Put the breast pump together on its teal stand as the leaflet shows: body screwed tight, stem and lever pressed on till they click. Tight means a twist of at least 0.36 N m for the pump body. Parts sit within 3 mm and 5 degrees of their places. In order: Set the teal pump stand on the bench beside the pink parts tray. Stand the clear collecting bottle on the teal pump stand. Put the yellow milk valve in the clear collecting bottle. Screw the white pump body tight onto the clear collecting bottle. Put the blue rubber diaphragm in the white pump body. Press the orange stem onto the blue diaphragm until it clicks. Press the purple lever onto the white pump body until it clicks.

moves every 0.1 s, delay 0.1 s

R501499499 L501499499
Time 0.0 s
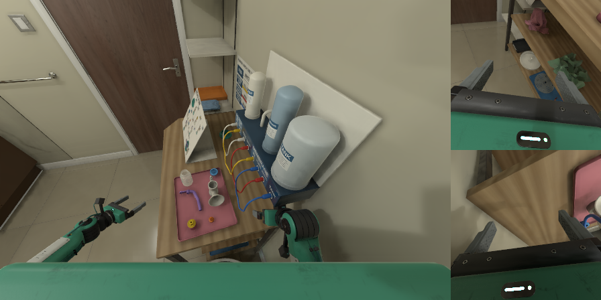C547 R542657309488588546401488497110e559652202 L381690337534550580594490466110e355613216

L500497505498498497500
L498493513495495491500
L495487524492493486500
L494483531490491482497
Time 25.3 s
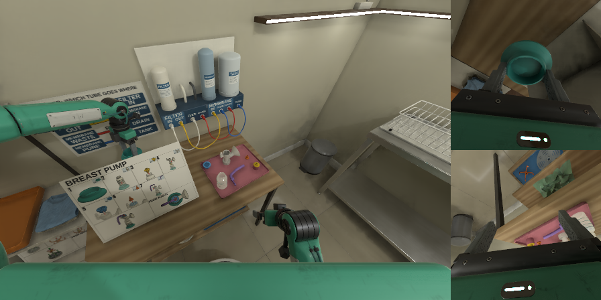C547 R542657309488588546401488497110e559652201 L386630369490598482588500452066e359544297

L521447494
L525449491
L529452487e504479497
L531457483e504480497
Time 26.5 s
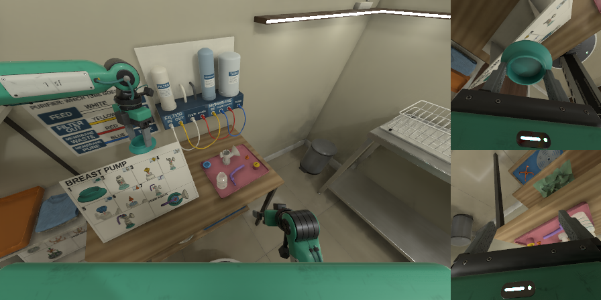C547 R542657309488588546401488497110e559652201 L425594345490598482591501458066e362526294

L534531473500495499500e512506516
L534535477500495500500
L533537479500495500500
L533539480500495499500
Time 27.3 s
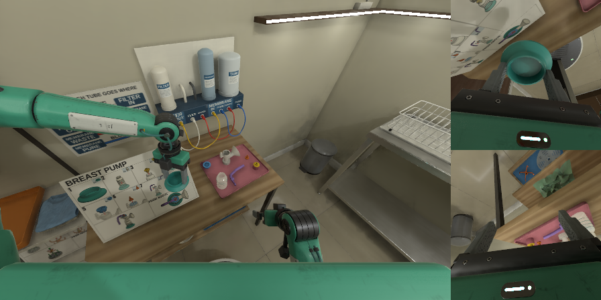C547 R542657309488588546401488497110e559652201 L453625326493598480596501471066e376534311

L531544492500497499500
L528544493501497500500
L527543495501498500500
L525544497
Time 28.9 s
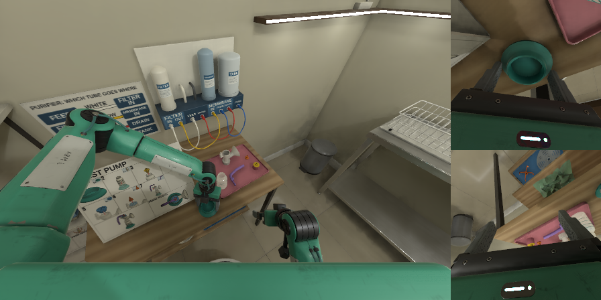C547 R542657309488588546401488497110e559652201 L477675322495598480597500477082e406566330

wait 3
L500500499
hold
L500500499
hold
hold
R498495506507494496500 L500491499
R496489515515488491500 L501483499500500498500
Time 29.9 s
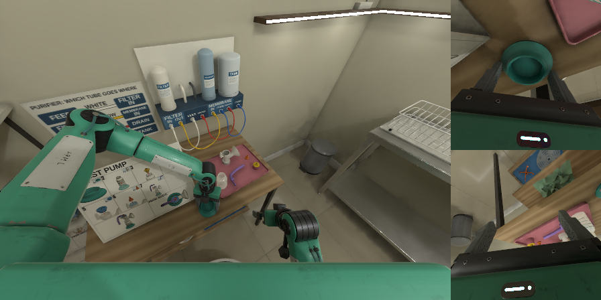C547 R542657309488588546401488497110e559652201 L477676322495598480597500477082e406566330

R495483523523481485500 L509482498500501491500
R494479529528476479500 L517485496499502482500
R493478531531474475500 L521486495498502476500e470509487
R492479530531474472500 L522486495499501473500
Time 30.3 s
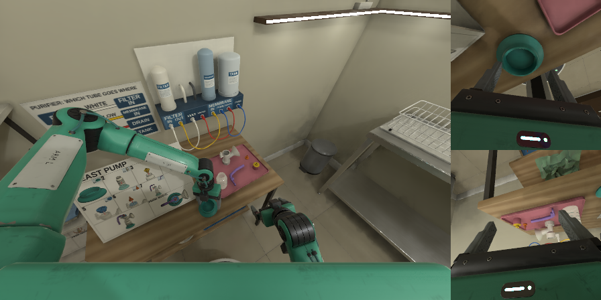C547 R540651318490573568405514471110e573651202 L481669322507598479596487476082e399565328

R493480526530475470500 L521486495500500473500
R494481523529476468496 L519486495501499473500
R495482522529476467500 L516487495502497472500
R495484521528476466500 L513488495503496472500
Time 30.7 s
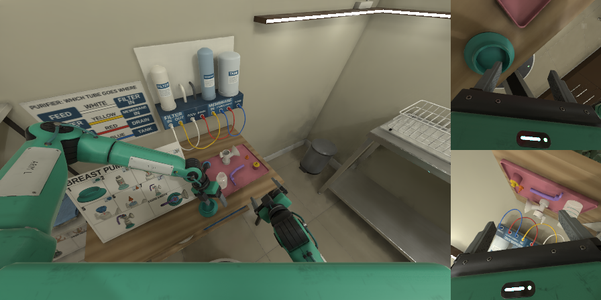C547 R537642330486542589438566459107e595648208 L490663320544587479584452475082e385571320

R496487520527477465500 L509489495504495473500
R496490518526478466496 L505490494505493474500
R496492514526478465500 L500491494507491474500
R496494511526478466500 L495492495509489476500
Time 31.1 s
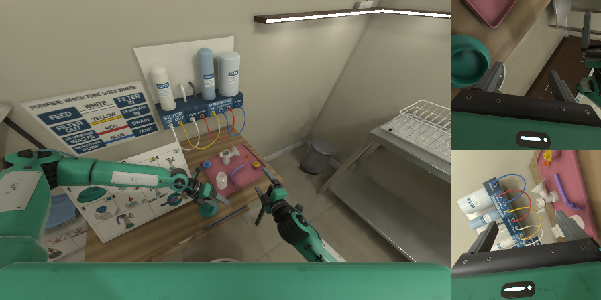C547 R535637339469516594492598480102e616640221 L494658318575565487561424476082e370584305

R497496508522480470500 L491494495510489481500
R497498506518482475500 L488496495510490486500e480533447
R498499505517484477494 L487497495510490488500e484531446
R498501503515485479500 L484497495510490491500e487527446
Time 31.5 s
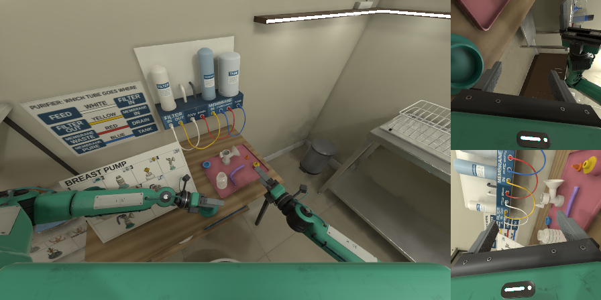C547 R533635343446505584537591518102e630630232 L491655317591541507541413472082e359599284

R498502502513485480500 L482498495511490493500e489523446
R498503502513485481500 L482498494512491495500e493523444
R498504501514485481496 L480498494512491497500e496521442
R498505500514483480500 L477498494514491499500e497516442
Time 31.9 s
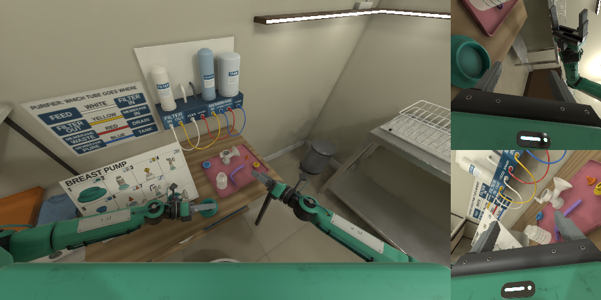C547 R532637345431507572555570546096e637622241 L483655315592529526537414464082e354609261

R498506500514482478500 L476497493515491500500e499513441
R498510499515479475495 L473497492518491503500e501510439
R496513497517475471500 L469495491521492507500e503504438
R493517496517471468493 L468493490523494510503e504499440
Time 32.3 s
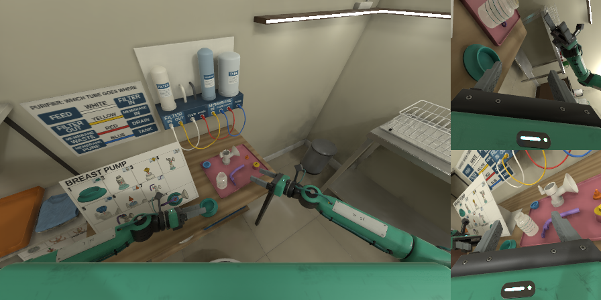C547 R531640345418518554556538573087e642613253 L473654312588522543543424451082e353614236

R488521495515471466500e498477547 L470491491523496511500e505496447
R482523495510476468494e490485548 L474489492522498512500e506495456
R472520499503487473500 L478487491521500513496e504492464
R462515502497499477500 L481486491520502513500e502490470
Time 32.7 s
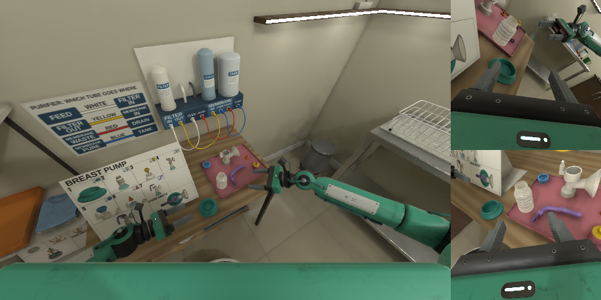C547 R526649343417550527530498595074e642603272 L460650309581520555557452433085e354612214

R455508505494512483500e458531534 L482485491519503513500
R452502510493524489500 L484483491519505514500
R457498511493529494500 L488484491517505512500
R465495512494529496503 L492487493512504509500
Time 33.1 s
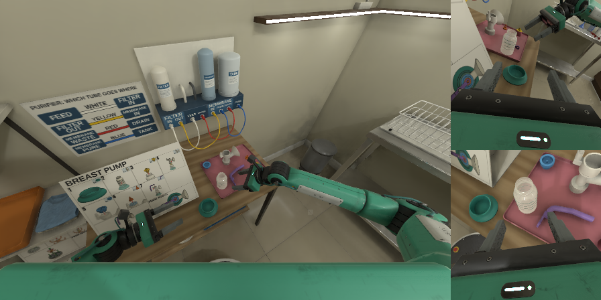C547 R508654346437571531541497591074e626613287 L452644305580520557560485421081e354606203

R476495509496523497500 L497492496507503505500
R485496505497515498495
R494498502498508499500
R499499500 L501499499
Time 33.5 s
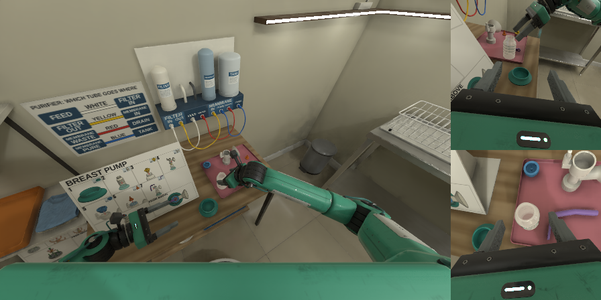C547 R497652350453576544568500573072e608625292 L450641303581520556557500418081e355604200

hold
L501499499500500501500
hold
hold
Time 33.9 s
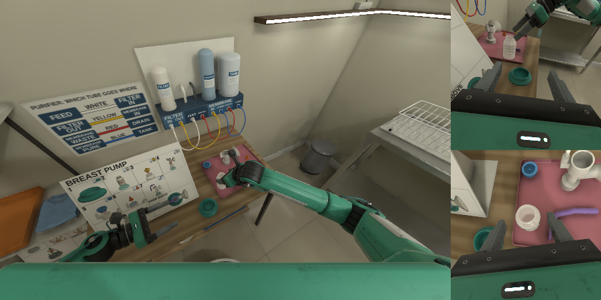C547 R496652350454577545570500571072e606626293 L450641304581521556557500418081e354603200

hold
hold
R501499498
R502499498
hold
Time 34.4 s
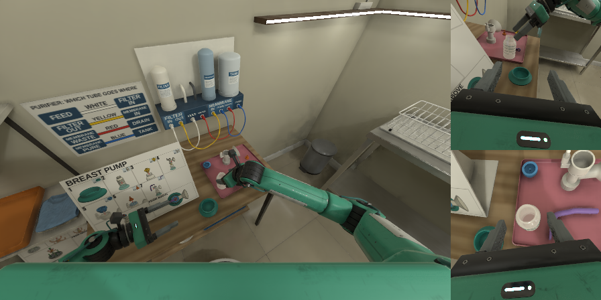C547 R496652350454577545570500571072e607626292 L450641304580521555557500418081e354603200

R501499499
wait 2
R497507503
R494515507
R492521509
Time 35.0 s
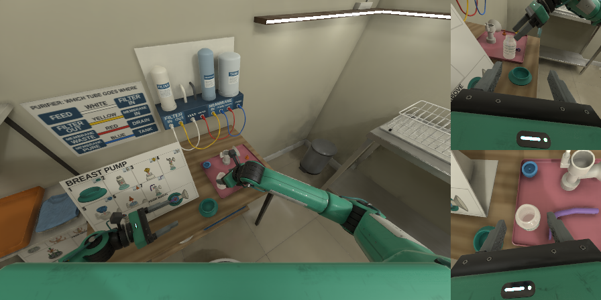C547 R496653351454577545570500571072e606626292 L450641304580521555557501418081e354603200

R491523510
R492521508
R494518506
R496512504
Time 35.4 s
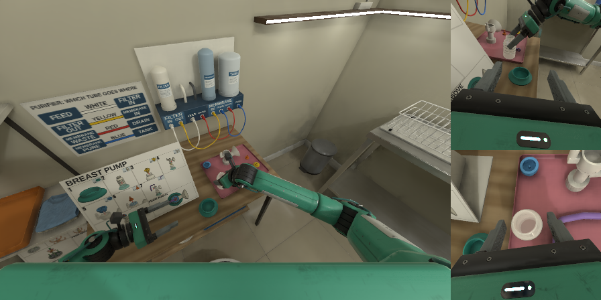C547 R492663355454577545570500571072e601629292 L450641304580521555557500418081e354603200

R499507503
R499504501
hold
R500501499
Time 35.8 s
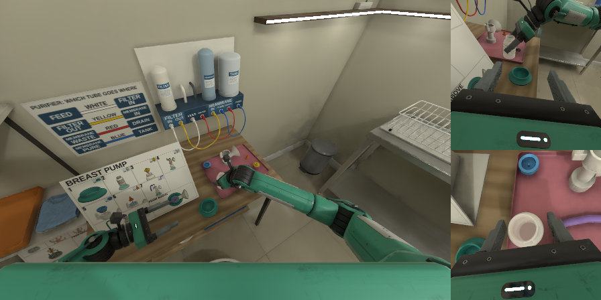C547 R491667356454577545570500571072e599631292 L450641303580521555557500418081e354603200

hold
R501499499501500500460
R501498499501500500460
R501499499500500501460e502497503
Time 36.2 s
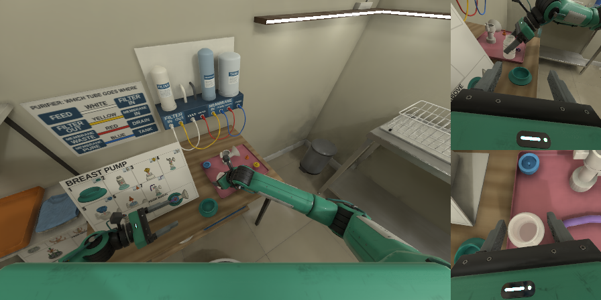C547 R490667356454577545570500571069e599631292 L450641303580521555557500418081e354603200

R501499499500500501490e502497504
R501496499500500500490e501498503
R500490499500500500490e500498503
R500484500
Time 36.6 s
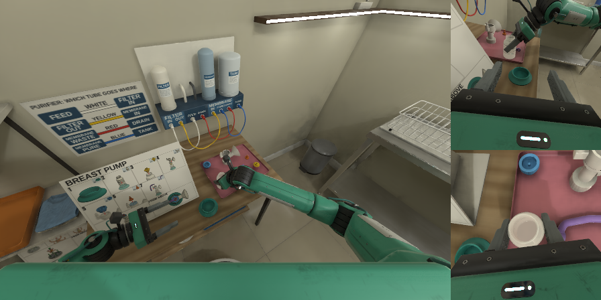C547 R490667356454576545570500571053e600630293 L450641304580521555557500418081e354603200

R501481500
R501484499
R501492499
hold
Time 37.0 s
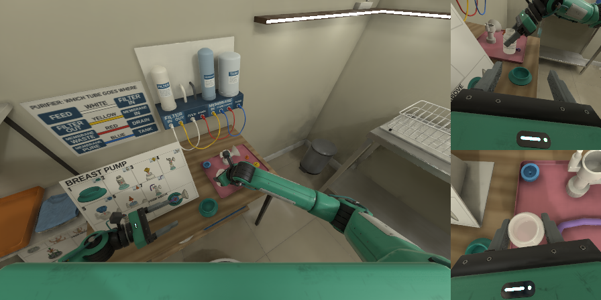C547 R490660356454576545570500571053e600628294 L450641304580521555557500418081e354603200

hold
hold
R496499492500499500500
R491498484500497500500
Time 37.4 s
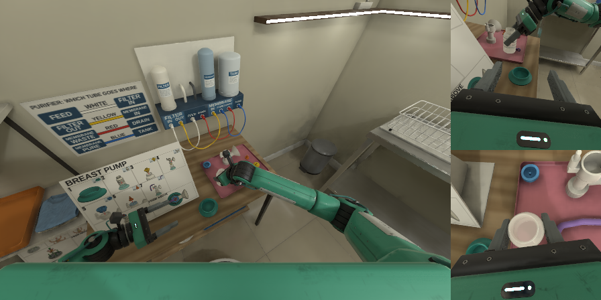C547 R490660356454576545570500571053e600628295 L450641303580521555557500418081e354603200

R486497473500493500500
R483496465500488499500
R480495460499485500500
R480495459499484500500
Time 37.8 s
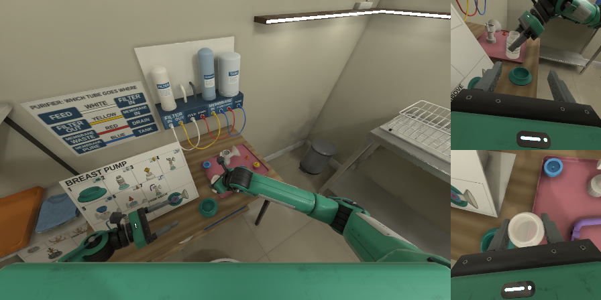C547 R484659344449577539560499580053e599629294 L450641304580521555557500418081e354603200

R482495462500485501500
R484496466500487501500
R488499474500492500500
R493502482500496500500
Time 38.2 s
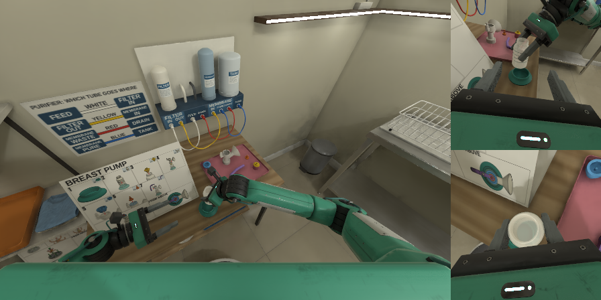C547 R476657329442577527543500590053e598630295 L450641304580521555557500418081e354603201

R496503489e498501499
R498502493
hold
hold
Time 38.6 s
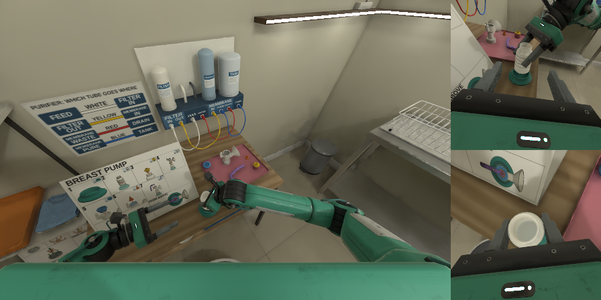C547 R474659325441577526541500591053e596631294 L450641304580521555557500418081e354603201

hold
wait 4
R500506500
R500513500
R500516500
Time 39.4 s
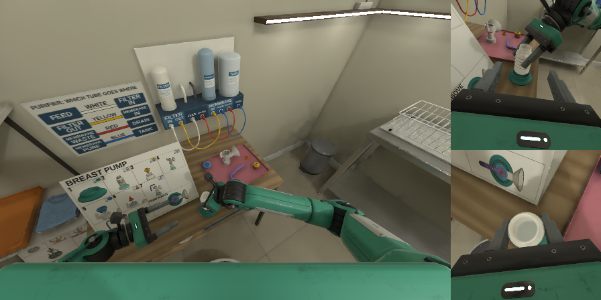C547 R474661325441577526541500591053e596631294 L450641304580521555557500418081e354603201

R501513500
R502510499
R501507499
R501505499
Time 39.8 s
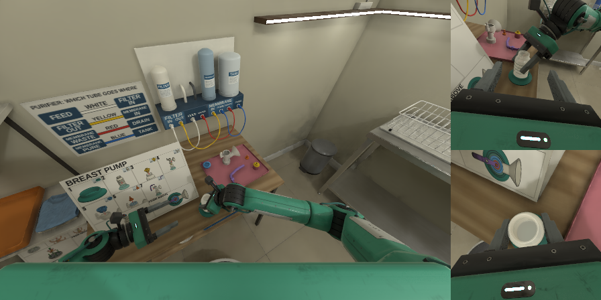C547 R474666325441577526541500591053e596633291 L450641304580521555557500418081e354603201

R501503499500500500517
hold
hold
hold
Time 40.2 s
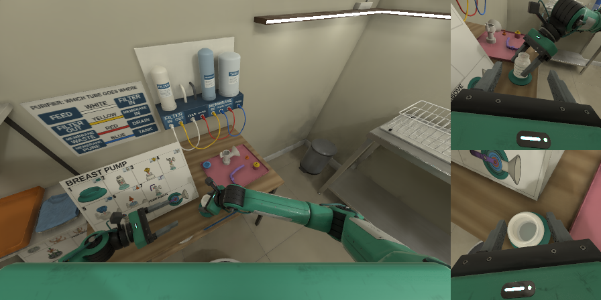C547 R474667325441577526541500591070e596633291 L450641304580521555557500418081e354603201

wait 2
R504490497
R507480496
R511470495
R516465497
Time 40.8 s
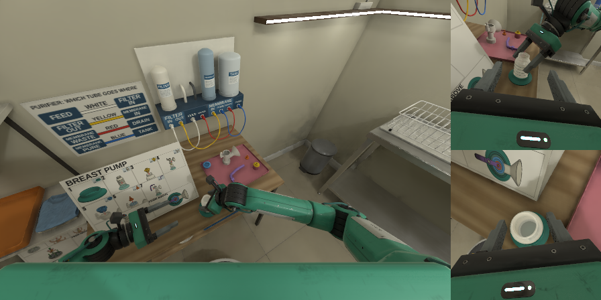C547 R476662324441577526541500591070e598632291 L450641304580521555557500418081e354603201

R525463507500503500500e519482509
R533468518500507499500e524480508
R540476527499512498500
R543486531499515498492
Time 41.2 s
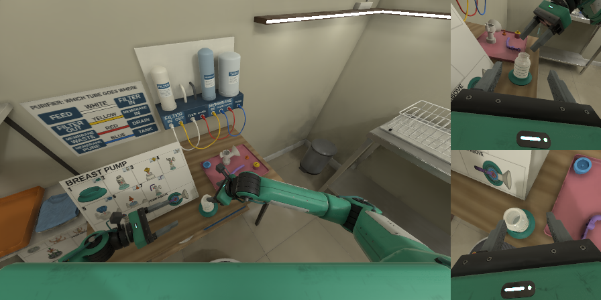C547 R487648329444577530548500588070e605625294 L450641304580521555557500418081e354603201

R542494534499516499500
R542499536499516499489
R542502538500517499500
R542504538501517499489
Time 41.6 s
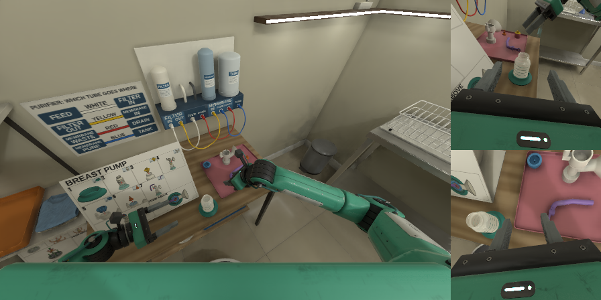C547 R505646345454579541567501574051e615620292 L450641304580521555557500418081e354603201

R541506536501517500500e514494492
R542508535501517501494e513495491
R541512534501517501500e510498490
R539516534502517501500e506501491
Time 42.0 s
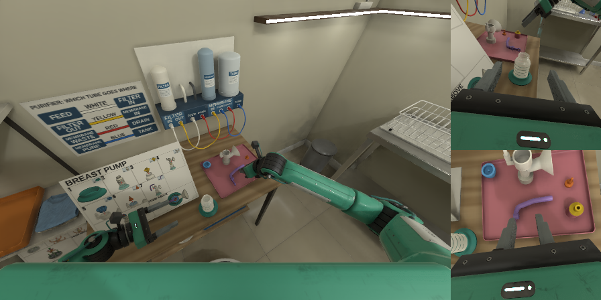C547 R522649360465578552583500555034e621618288 L450640304580521555557500418081e354603200

R538518533502515500500
R537518532502511500500
R530515526502506501500
R524513518501503500500
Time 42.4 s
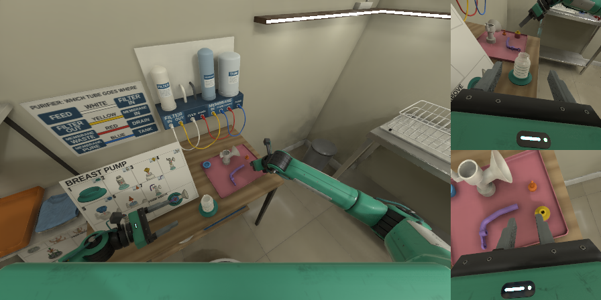C547 R538657375475577559592500539034e624618285 L450641304580521556557500418081e354603200

R516509511
R510506506
R505502502
hold
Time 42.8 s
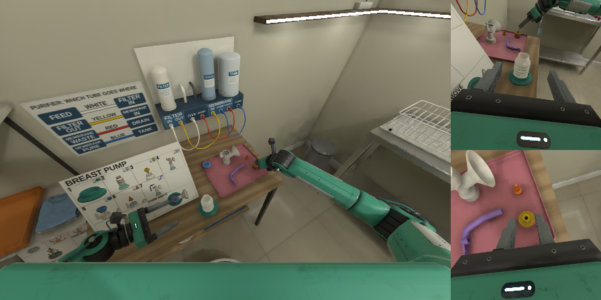C547 R544661379476577560593500537034e625617284 L450641303580521555557501418081e354603200

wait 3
R500500499
R499500499
hold
hold
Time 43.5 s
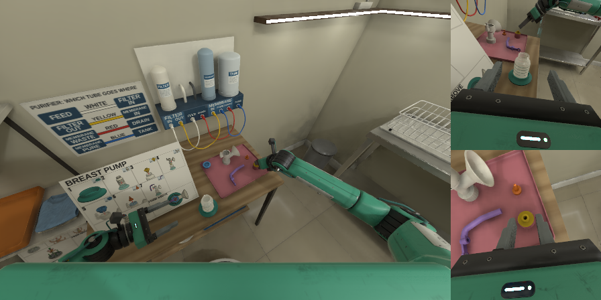C547 R544661379476577560593500537034e625617283 L450641303580521555557500418081e354603200

hold
R499505502
R497511505
R496514506
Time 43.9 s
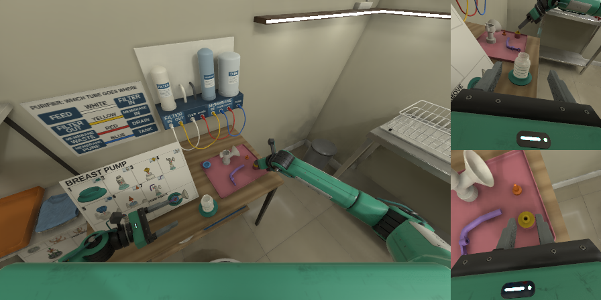C547 R543663380476577560593500537034e624618284 L450641304580521556557501418081e353603201

R497512506
R498508505
R499505503
R499503501
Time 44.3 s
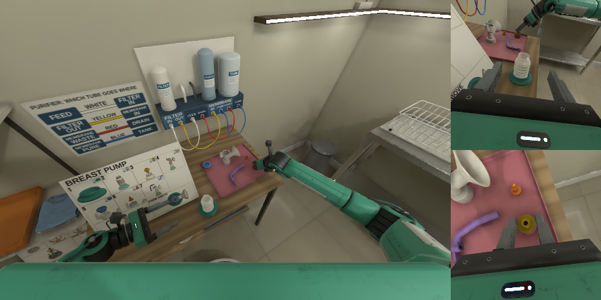C547 R542667383476577560593500537034e621620285 L450641303580521555557501418081e354603200

R500502500
hold
hold
R500499499500501501466
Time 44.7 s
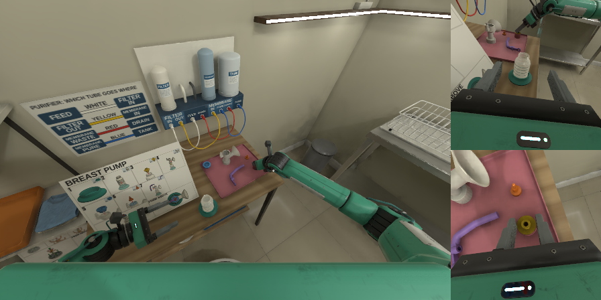C547 R542668383476577560593500537034e621621285 L450641303580521555557501418081e354603200

hold
R500499499500500500500
hold
R501498500
R501492499
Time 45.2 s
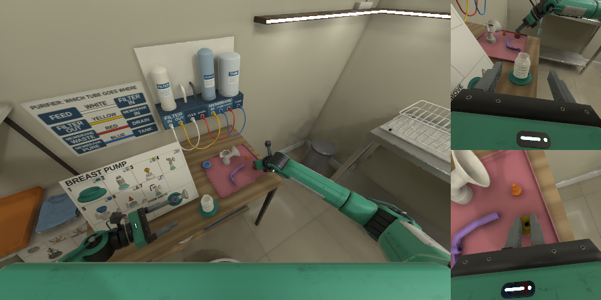C547 R542668383476577560593500537015e620621285 L450641303580521555557500418081e354603200

R500485499
R500479499
R500478499
R500484500
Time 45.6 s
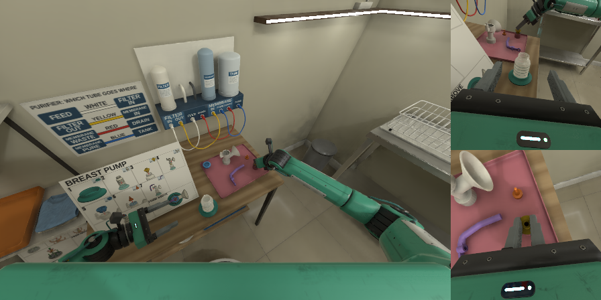C547 R542663383476577560593500537015e621619286 L450641303580521555557501418081e354603200

hold
hold
hold
R494498492
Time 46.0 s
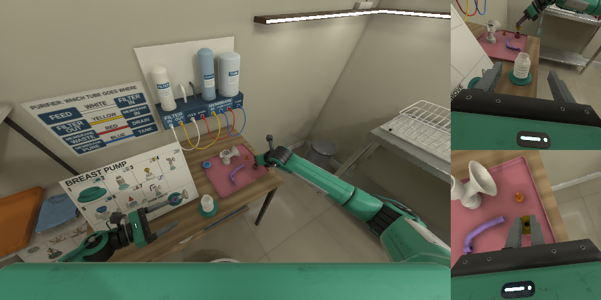C547 R541659383476577560593500537015e622618287 L450641303580521555557500418081e354603200

R485497485500499500500
R474494477500496500500e495503502
R465491472499492499500
R461489468499488499500
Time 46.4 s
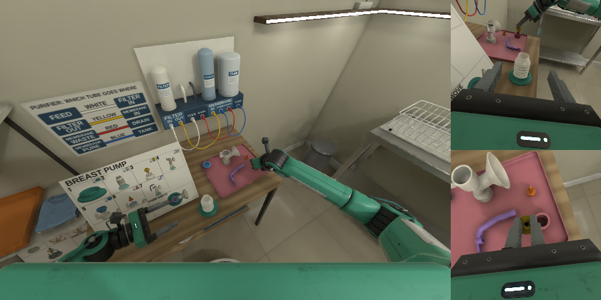C547 R533658376474577558592500540015e621619286 L450641303580521555557501418081e354603200

R460489465498485499500
R461489464498483499500
R462489463499482500500
R462488463499482500500
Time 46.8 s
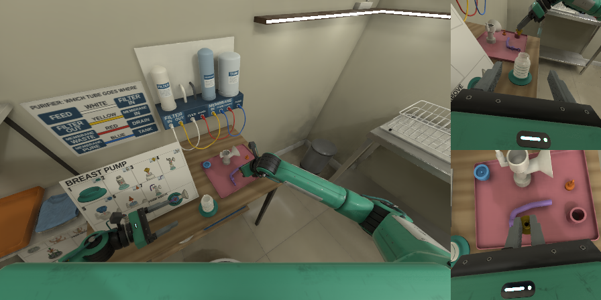C547 R516653362463579550580499560015e618620289 L450641304580521555557500418081e354603200

R462488463499482500500e491498511
R461487463500482501500e489498512
R461487463501482502500
R462487462501483502500
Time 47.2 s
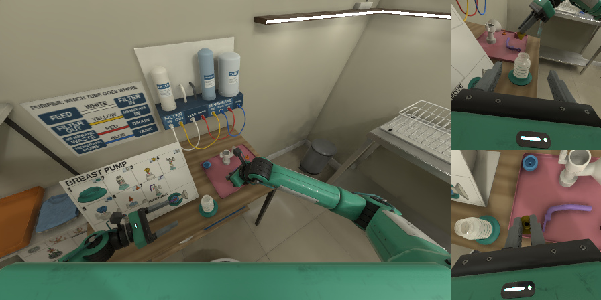C547 R500649346451578539562500579015e614620293 L450641304580521556557500418081e354603200

R461487461501483502500
R462490463501487502500
R466494468500491501500
R474497475
